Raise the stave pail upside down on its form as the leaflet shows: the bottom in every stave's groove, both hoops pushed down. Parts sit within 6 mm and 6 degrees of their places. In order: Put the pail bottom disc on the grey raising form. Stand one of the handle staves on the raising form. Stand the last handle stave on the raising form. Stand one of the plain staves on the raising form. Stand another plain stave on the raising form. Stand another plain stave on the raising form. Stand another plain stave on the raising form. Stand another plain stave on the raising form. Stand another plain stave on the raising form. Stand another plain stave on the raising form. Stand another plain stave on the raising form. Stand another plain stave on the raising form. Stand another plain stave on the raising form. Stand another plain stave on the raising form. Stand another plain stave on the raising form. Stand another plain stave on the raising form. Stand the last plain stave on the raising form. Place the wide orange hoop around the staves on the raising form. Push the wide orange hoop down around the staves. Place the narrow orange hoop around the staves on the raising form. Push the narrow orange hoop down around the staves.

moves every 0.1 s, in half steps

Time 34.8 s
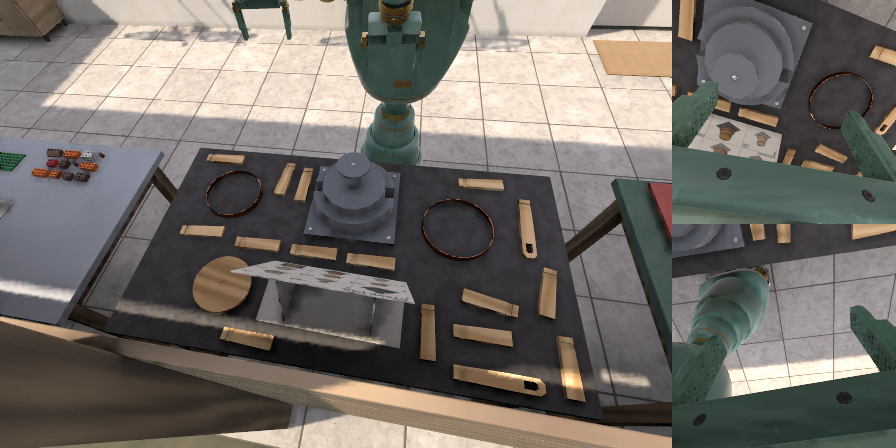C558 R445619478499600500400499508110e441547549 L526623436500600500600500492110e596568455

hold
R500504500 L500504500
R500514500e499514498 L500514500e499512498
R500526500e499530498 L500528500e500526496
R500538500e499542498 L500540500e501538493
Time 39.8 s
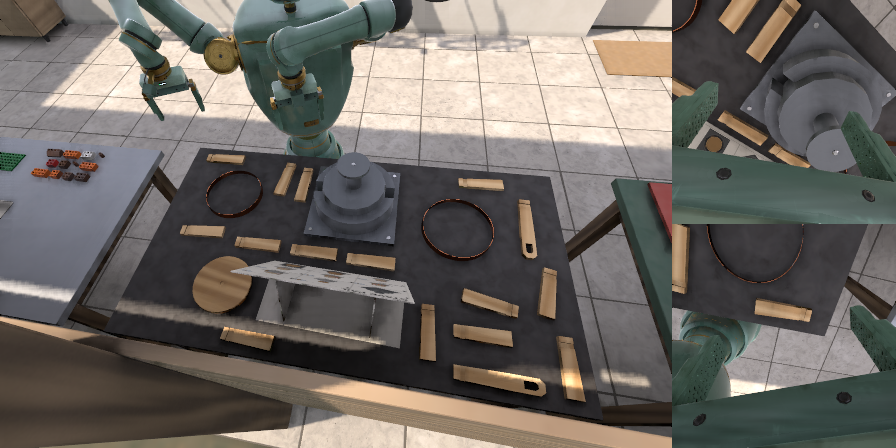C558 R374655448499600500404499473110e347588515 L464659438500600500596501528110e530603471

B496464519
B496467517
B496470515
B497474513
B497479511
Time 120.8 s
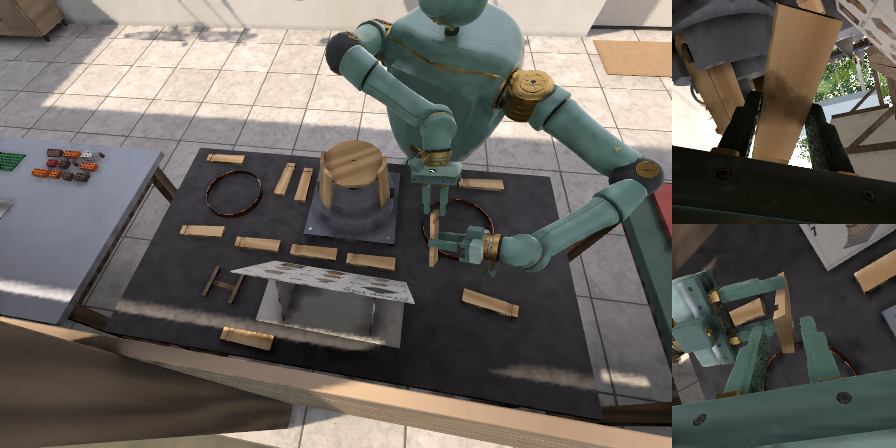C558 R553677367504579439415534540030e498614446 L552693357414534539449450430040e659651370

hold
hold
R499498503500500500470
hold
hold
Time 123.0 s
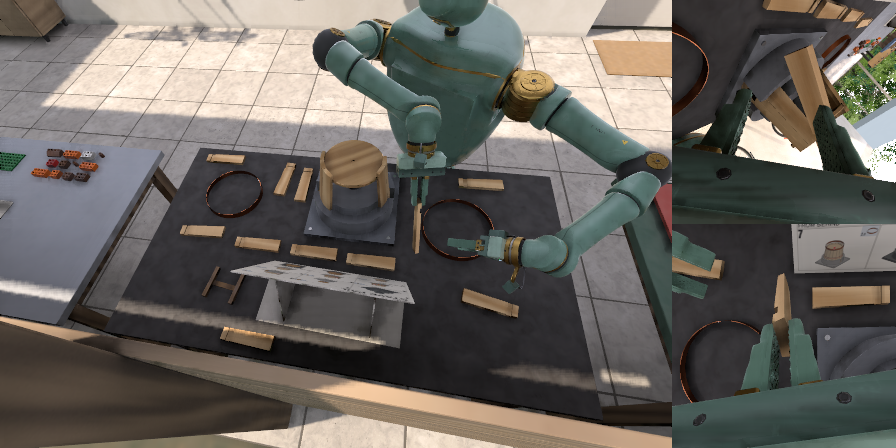C558 R542675374501587450400499495011e490613450 L567693352427553543436425484056e663648372

R471488524512450527500 L532514488457534502500
R471490522512450527500 L533516485456536500500
R472490521512450525500 L535518484456536500500
R472490521513448525500 L536520482458538499500
R474490521513448523500 L535522480460538498500
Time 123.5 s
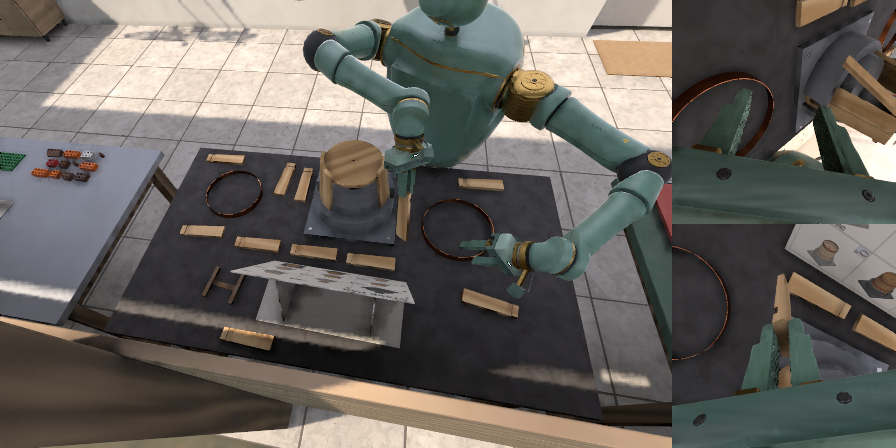C558 R534673380501592461417479448011e484615453 L576698348442570541440429537056e662647372

R474492521512448521500 L534524478460540498500
R474494521513448518500 L533526476461540496500
R475494518513446518500 L531528473463542495500
R477494517512446517500 L531530471464542494500e487492491
R477498517511446515500 L531532471464542492500
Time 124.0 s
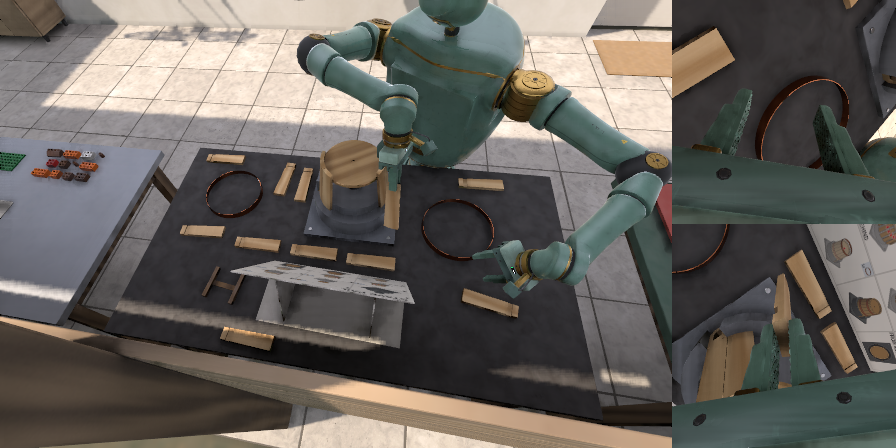C558 R527671385502596473457476413011e479618455 L585706340459585533461452578056e660647370

R480498518510444513500 L530532469465544492500
R481500517509444511500 L528534470469544490500
R481502515509444511500 L525534467468544488500
R481504515511444510500 L523534468468546488500
R483504516509442509500 L522536470469546485500
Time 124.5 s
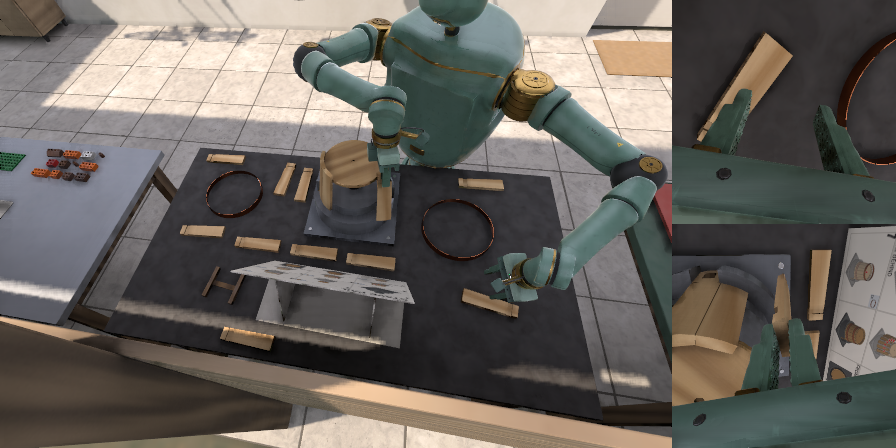C558 R522672389503599483511483402011e476624456 L592716331480596518497481598056e657647368

R485508516507442506500 L519536474473546484500
R488510517506444504500 L515534476475546483500
R487510515506448504500 L513532481477544482500
R489510514506458504500 L508526488480534485500
R491510513503474503500 L506520493487522491500
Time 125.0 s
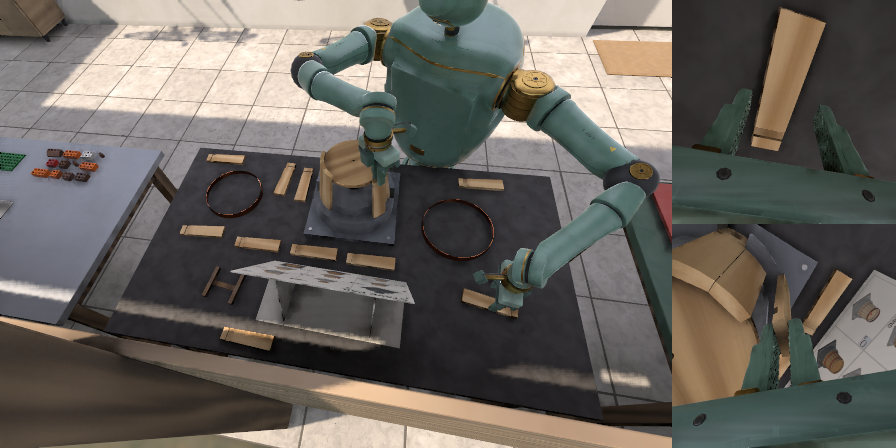C558 R518675393506599491554490417011e473630456 L595724326499600502533499594056e652648365

R494510511503488501500 L503514497493510494500
hold
R499500503500500500500 L501500502500500500500
hold
hold
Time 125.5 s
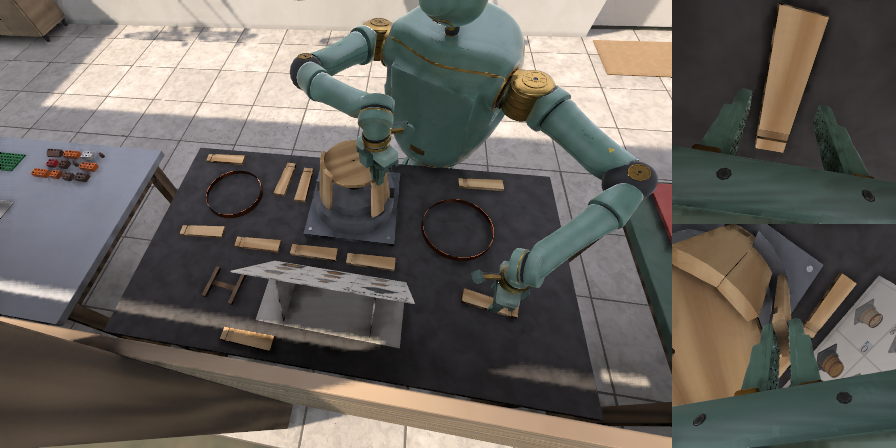C558 R517676394506600492557490418011e472632457 L596726326500600500536500593056e652648365

R497504508500502500500 L500510500
R491508515500504500500 L501522502
R491508515 L499528503
R493506514502500499500 L501530502
R494504511 L500528500
